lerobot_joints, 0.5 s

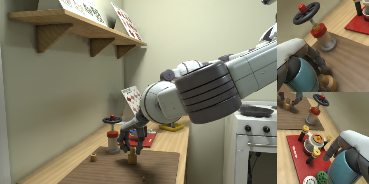R joints 90 61 -87 96 95 -45 -23, 718 -280 159, 0 0 -100, 61 79 0, 45, tips 21 13 153, 22 103 155, 9 54 92. L joints 80 52 -87 110 36 -56 61, 680 169 74, 0 0 -100, -98 21 0, 39, tips 22 -28 153, 34 -88 154, 9 -88 154. Torso joints 525. Base. Camera 281 1089 457, 37 -92 -12, -93 -37 -1
{"right_j1.pos": 89.9, "right_j2.pos": 60.8, "right_j3.pos": -86.6, "right_j4.pos": 96.3, "right_j5.pos": 95.0, "right_j6.pos": -45.1, "right_j7.pos": -23.4, "right_grip.pos": 38, "right_thumb_x.pos": 21.4, "right_thumb_y.pos": 13.2, "right_thumb_z.pos": 153.4, "right_index_x.pos": 21.6, "right_index_y.pos": 102.8, "right_index_z.pos": 154.7, "right_middle_x.pos": 8.8, "right_middle_y.pos": 53.8, "right_middle_z.pos": 92.4, "left_j1.pos": 80.0, "left_j2.pos": 52.4, "left_j3.pos": -87.4, "left_j4.pos": 110.4, "left_j5.pos": 36.0, "left_j6.pos": -56.3, "left_j7.pos": 60.6, "left_grip.pos": 33, "left_thumb_x.pos": 21.7, "left_thumb_y.pos": -28.3, "left_thumb_z.pos": 153.5, "left_index_x.pos": 33.6, "left_index_y.pos": -87.7, "left_index_z.pos": 154.5, "left_middle_x.pos": 9.2, "left_middle_y.pos": -87.7, "left_middle_z.pos": 154.2, "t1.pos": 524.5, "forward.pos": 0.0, "left.pos": 0.0, "turn_left.pos": 0.0}

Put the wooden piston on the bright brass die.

{"right_j1.pos": 89.9, "right_j2.pos": 60.8, "right_j3.pos": -86.6, "right_j4.pos": 96.3, "right_j5.pos": 95.0, "right_j6.pos": -45.0, "right_j7.pos": -23.4, "right_grip.pos": 38, "right_thumb_x.pos": 21.4, "right_thumb_y.pos": 12.6, "right_thumb_z.pos": 153.4, "right_index_x.pos": 21.6, "right_index_y.pos": 103.0, "right_index_z.pos": 154.7, "right_middle_x.pos": 8.8, "right_middle_y.pos": 53.9, "right_middle_z.pos": 92.9, "left_j1.pos": 80.0, "left_j2.pos": 52.4, "left_j3.pos": -87.4, "left_j4.pos": 110.4, "left_j5.pos": 36.0, "left_j6.pos": -56.3, "left_j7.pos": 60.6, "left_grip.pos": 18, "left_thumb_x.pos": 20.9, "left_thumb_y.pos": -37.3, "left_thumb_z.pos": 153.5, "left_index_x.pos": 33.6, "left_index_y.pos": -78.3, "left_index_z.pos": 154.5, "left_middle_x.pos": 9.2, "left_middle_y.pos": -78.2, "left_middle_z.pos": 154.2, "t1.pos": 524.5, "forward.pos": 0.0, "left.pos": 0.1, "turn_left.pos": 0.0}
